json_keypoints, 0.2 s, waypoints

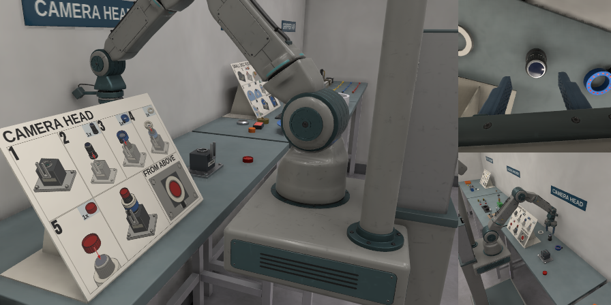R 609 -53 109, 0 1 -100, 37 -93 -1, 62. Base. Camera -62 771 409, 35 -89 -30, -93 -37 1
{"arm": {"points": [608.6, -54.5, 228.5, 593.9, -15.3, 108.8, 624.2, -91.7, 108.3]}, "base": [0.0, 0.0, 0.000]}

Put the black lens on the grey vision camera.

{"arm": {"points": [610.2, -55.9, 212.9, 595.6, -16.6, 93.2, 625.7, -93.1, 92.7]}}
